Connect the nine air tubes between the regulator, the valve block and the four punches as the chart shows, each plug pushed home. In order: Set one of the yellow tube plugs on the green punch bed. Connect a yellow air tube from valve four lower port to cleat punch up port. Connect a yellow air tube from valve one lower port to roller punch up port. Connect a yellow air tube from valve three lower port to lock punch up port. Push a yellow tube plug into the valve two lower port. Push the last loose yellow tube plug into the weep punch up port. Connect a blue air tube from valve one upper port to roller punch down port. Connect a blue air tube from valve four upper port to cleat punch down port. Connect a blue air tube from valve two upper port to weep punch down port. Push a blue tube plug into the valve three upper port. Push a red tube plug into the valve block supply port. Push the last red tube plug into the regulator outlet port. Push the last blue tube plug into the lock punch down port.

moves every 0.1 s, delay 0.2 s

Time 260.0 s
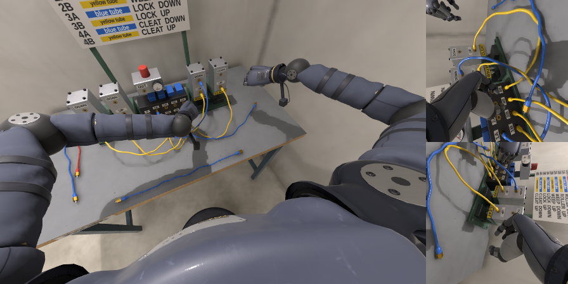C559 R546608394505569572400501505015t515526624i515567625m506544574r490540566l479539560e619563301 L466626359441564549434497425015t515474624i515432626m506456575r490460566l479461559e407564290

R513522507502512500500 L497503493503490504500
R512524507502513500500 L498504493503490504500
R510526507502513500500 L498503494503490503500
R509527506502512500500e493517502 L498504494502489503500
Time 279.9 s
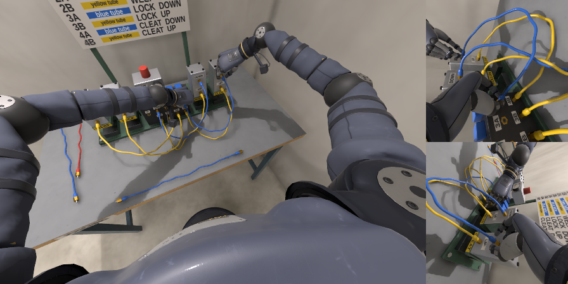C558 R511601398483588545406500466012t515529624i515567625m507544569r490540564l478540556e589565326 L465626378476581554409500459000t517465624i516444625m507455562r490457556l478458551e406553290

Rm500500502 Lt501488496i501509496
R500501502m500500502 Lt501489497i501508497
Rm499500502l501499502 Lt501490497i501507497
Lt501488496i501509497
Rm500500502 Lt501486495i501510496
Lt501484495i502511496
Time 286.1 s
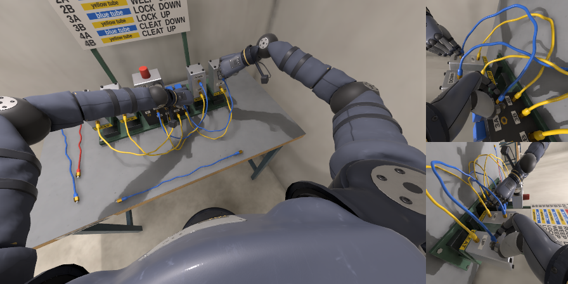C558 R511602398474577558409500459001t517535624i516557625m507545563r490542556l478542551e594568323 L465627379476581554409500459013t516473624i515433625m506456574r490459565l479461559e406554290

R497500510t499522491i502479490
Rt498523490i501477489
Rt500524490i504476489
Rt501526489i505475488
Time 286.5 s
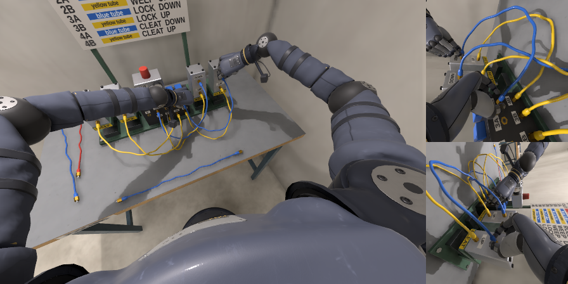C558 R510602400474577558409500459000t518536624i517557625m507545563r490543556l478542551e592569324 L465626379476581554409500459013t516473624i515433625m506456574r490459565l479461559e405554291

Ri505474488
R498501509i505475488
R498501507
R498501505
R499501503t500525490i504476489
R499501501
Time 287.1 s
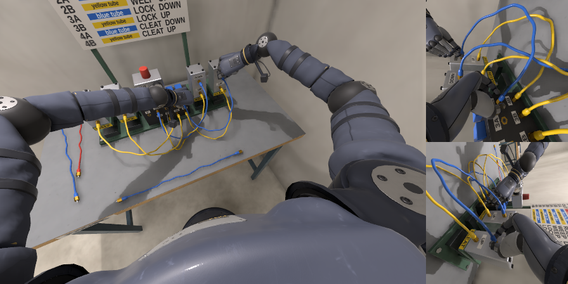C558 R510602399474577558409500459000t518536624i516557625m507545563r490543556l478542551e592568324 L465626379476581554409501459013t516473624i515433625m506456574r490459565l479461559e405554291

R499500499
R499500498t500523491i503478490
R499500497t500522491i503479490
R500500495t501521492i503480492
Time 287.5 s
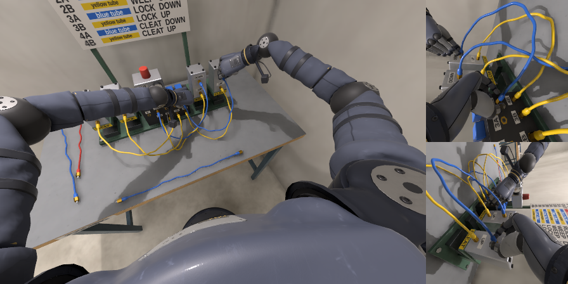C559 R511602398474577559409500459001t518535624i517557625m507545563r490543556l478542551e594568322 L465627379476581554409500459013t516473624i515433625m506456574r490459565l479461559e406554290

R500500494t501520492i503481492
R501500494i504482492
R501500494t502518493i501482492
Rt504517494
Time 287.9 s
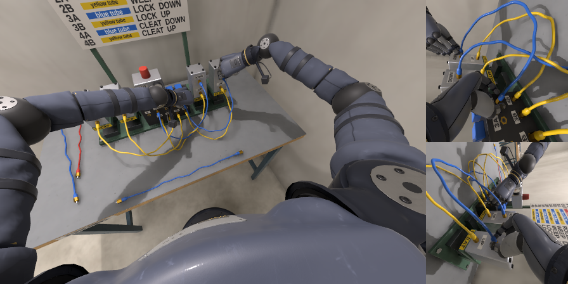C559 R511602397474577559408500460001t517535624i516557625m507545563r490543556l478542551e595568321 L465627378476581554409500459013t516473624i515433625m506456574r490459565l479461559e406554289

Rt507517494i497484493
Rt508517494i499485493
hold
Rt509518494i501486494
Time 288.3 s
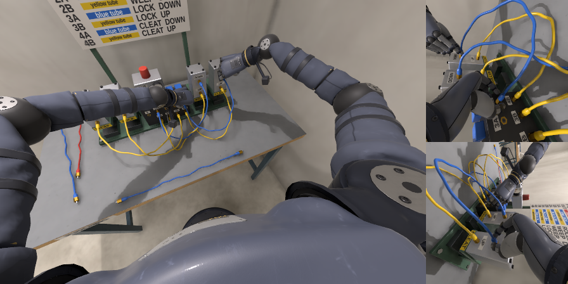C559 R511602397474577559408500460001t513535624i519556625m507545563r490543556l478542551e596568321 L465627378476581554409500459013t516473624i515433625m506456574r490459565l479461559e406554290

Rt509519493i503484494
R500499499t508521492i503483493
R499499502
R498499504
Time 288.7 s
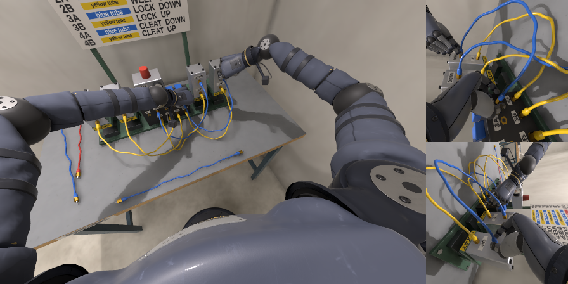C559 R511602396474577559409500459001t515535624i516557625m507545563r490543556l478542551e596568321 L465627378476581554409500459013t516473624i515433625m506456574r490459565l479461559e406554290

R498498507
hold
R500500502
R501501499t501520492i504481492
